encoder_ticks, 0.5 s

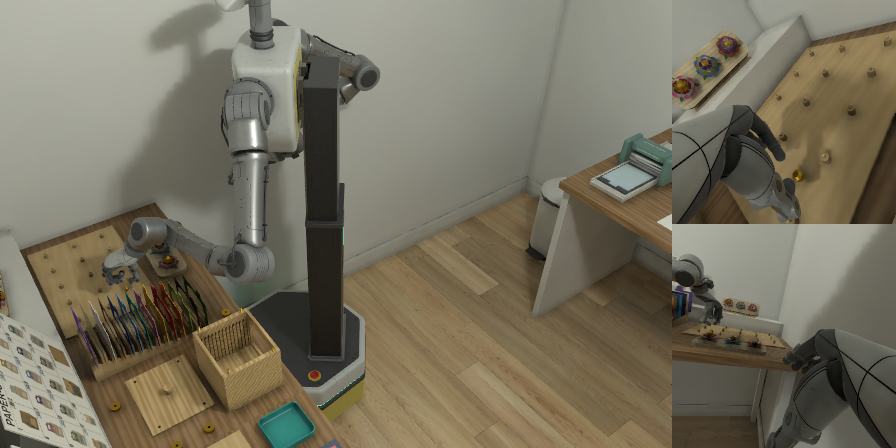R joints -55 37 -25 134 106 -6 -76, 161 -140 58, 32 54 -78, 87 16 47, 104, tips 9 -10 133, 25 112 135, 6 113 135, -11 113 131. L joints -8 44 -31 118 3 -61 54, 462 339 37, 0 -2 -100, -99 -12 0, 13, tips 16 -30 122, 18 -72 124, 7 -47 80, -11 -43 71. Torso joints 869. Base. Camera -226 1709 1349, 3 -79 -62, -100 -4 0
1424,2465,1760,3571,3248,1983,1182,104,9,-10,133,25,112,135,6,113,135,-11,113,131,1963,2543,1699,3388,2086,1358,2661,13,16,-30,122,18,-72,124,7,-47,80,-11,-43,71,869,0,0,2048

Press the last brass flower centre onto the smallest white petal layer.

1423,2465,1760,3571,3248,1983,1182,104,9,-10,133,25,112,135,7,113,135,-11,113,131,1960,2539,1702,3386,2085,1362,2665,13,16,-30,122,18,-72,124,7,-47,80,-11,-43,71,869,0,0,2048
